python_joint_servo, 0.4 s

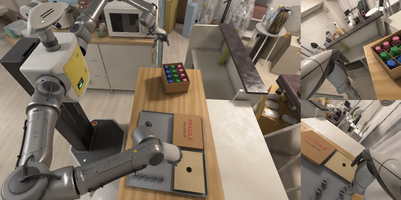R joints 62 90 -63 101 -105 54 -139, 615 -419 166, -1 0 -100, 99 -11 -1, 45, tips 12 9 134, 16 93 135, 6 47 80, -11 43 72. L joints 104 93 -108 107 -106 52 -120, 594 418 202, 1 0 -100, -96 -29 -1, 73, tips 9 10 133, 16 -111 134, 7 -47 80, -11 -43 71. Torso joints 734. Base. Camera 538 -669 900, -2 62 -78, 100 2 0
right.servo_j([1.086, 1.563, -1.101, 1.759, -1.838, 0.946, -2.434])
right.gripper.move(0.045)
right.move_thumb(0.012, 0.009, 0.134)
right.move_index(0.016, 0.093, 0.135)
right.move_middle(0.006, 0.047, 0.080)
right.move_ring(-0.011, 0.043, 0.072)
left.servo_j([1.808, 1.615, -1.888, 1.867, -1.854, 0.913, -2.087])
left.gripper.move(0.073)
left.move_thumb(0.009, 0.010, 0.133)
left.move_index(0.016, -0.111, 0.134)
left.move_middle(0.007, -0.047, 0.080)
left.move_ring(-0.011, -0.043, 0.071)
torso.move(0.734)
base.move(0.000, 0.000, 0.000)

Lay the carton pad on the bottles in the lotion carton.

right.servo_j([1.019, 1.385, -1.138, 1.558, -1.939, 0.838, -2.457])
right.move_middle(0.007, 0.047, 0.081)
left.move_thumb(0.008, 0.010, 0.133)
left.move_index(0.016, -0.112, 0.134)
